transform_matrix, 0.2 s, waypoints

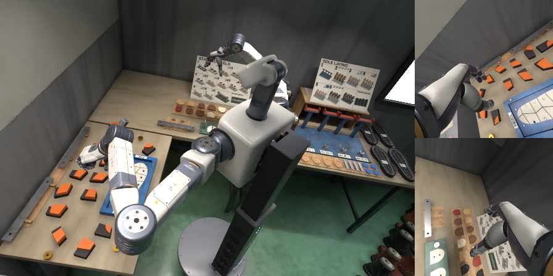R 538 -317 377, 0 0 -100, 100 0 0, 96, tips 15 -12 123, 21 106 124, 4 106 125, -13 107 122, -28 104 102. L 368 477 270, 0 0 -100, -76 -65 0, 56, tips 15 -12 124, 24 -82 125, 6 -84 125, -10 -40 66, -21 -39 59. Camera -276 712 1066, 43 -59 -68, -70 -70 16
right matrix: 0.000 1.000 0.000 0.538 1.000 0.000 0.000 -0.317 0.000 0.000 -1.000 0.377; gripper: 0.096; thumb: 0.015 -0.012 0.123; index: 0.021 0.106 0.124; middle: 0.004 0.106 0.125; ring: -0.013 0.107 0.122; little: -0.028 0.104 0.102
left matrix: 0.654 -0.756 0.000 0.368 -0.756 -0.654 0.000 0.477 -0.001 0.000 -1.000 0.270; gripper: 0.056; thumb: 0.015 -0.012 0.124; index: 0.024 -0.082 0.125; middle: 0.006 -0.084 0.125; ring: -0.010 -0.040 0.066; little: -0.021 -0.039 0.059

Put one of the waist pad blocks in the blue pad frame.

right matrix: 0.012 1.000 0.000 0.538 1.000 -0.012 0.000 -0.317 0.000 0.000 -1.000 0.377
left matrix: 0.639 -0.769 0.003 0.411 -0.769 -0.639 0.003 0.492 0.000 -0.004 -1.000 0.163; gripper: 0.058; thumb: 0.015 -0.010 0.124; index: 0.024 -0.083 0.125; ring: -0.009 -0.040 0.066; little: -0.020 -0.039 0.060
